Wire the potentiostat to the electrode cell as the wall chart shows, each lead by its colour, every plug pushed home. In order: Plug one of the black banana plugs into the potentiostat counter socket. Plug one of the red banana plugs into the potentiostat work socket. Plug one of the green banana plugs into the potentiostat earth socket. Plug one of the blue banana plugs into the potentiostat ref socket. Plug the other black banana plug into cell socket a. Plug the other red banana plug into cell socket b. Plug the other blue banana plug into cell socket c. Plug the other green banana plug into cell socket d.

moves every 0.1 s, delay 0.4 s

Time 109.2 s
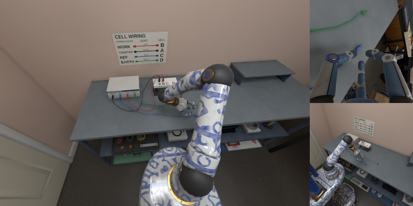C550 R564661368580560507537460416026t500479646i518510647m482511646e550561327

hold
hold
R503501501500501500500
R509502502500503500500e507505502
R517505504500506500500e512508503
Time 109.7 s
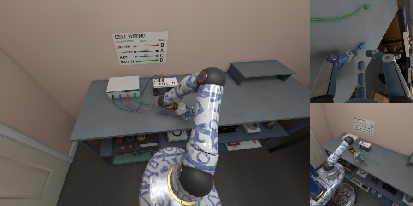C550 R564667366581558507537458417026t500479646i518510647m482511646e550566331

R524507505500509500500
R526510504499507500500
R523511502500503500500
R515511501500501500500
R508509500
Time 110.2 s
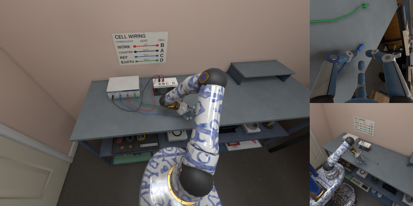C550 R568669367581558503533458415026t500479646i518510647m482511646e552568331

R503505500
hold
hold
hold
hold
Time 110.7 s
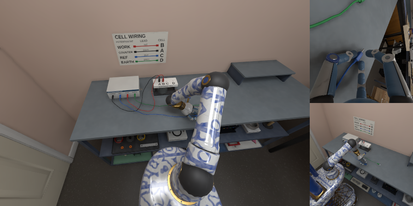C550 R578674368581558496527457414026t500479646i518510647m482511646e557572333

R500501499t500504500i495497500m504497500
R501502498501499500500t500510500m509495500
R501502499
R500501500t500504501i495497500m505498500
R500502500t500502498i496498498m504497497
Rt500508495i489494493m511491492
Rt500513492i484491489m518487487
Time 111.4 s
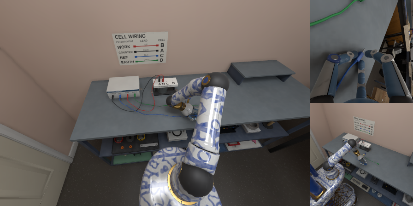C550 R579675368581558497527458414021t500482646i516509647m483509647e557572333

Rt500515492i485491489m518486487
Ri490494494
R500499500t500512494i494496497m514487490
R499492501t500509495i498498499m511488492
R498482502501500501500m511487492
